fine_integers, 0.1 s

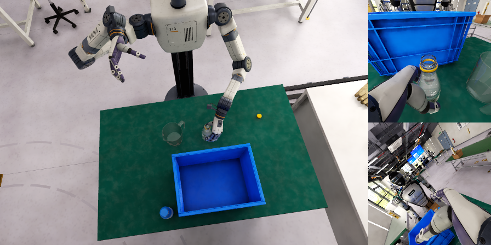R 490 -226 671, 71 66 -24, 67 -74 -4, 96, tips 15 -12 123, 21 106 124, 4 106 125, -13 107 122, -28 104 102. L 593 65 78, 2 -58 -82, -100 -3 0, 61, tips 15 -7 125, 21 -84 126, 4 -81 125, -12 -82 122, -28 -79 109. Camera 1042 -60 1350, -39 0 -92, 13 99 -6
48986,-22571,67122,-20279,-7520,-15585,9600,1495,-1194,12310,2112,10563,12425,394,10623,12532,-1255,10666,12163,-2814,10435,10223,59318,6522,7806,18989,-18486,6056,6067,1519,-695,12476,2087,-8399,12559,422,-8124,12537,-1233,-8225,12151,-2759,-7888,10934

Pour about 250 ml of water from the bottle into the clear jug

48972,-22583,67134,-20277,-7522,-15586,9600,1493,-1193,12310,2112,10562,12425,393,10622,12532,-1256,10666,12164,-2815,10434,10224,59322,6525,7808,18989,-18487,6055,5329,1519,-1095,12476,2087,-7999,12559,422,-7624,12537,-1233,-7725,12151,-2759,-7488,10934
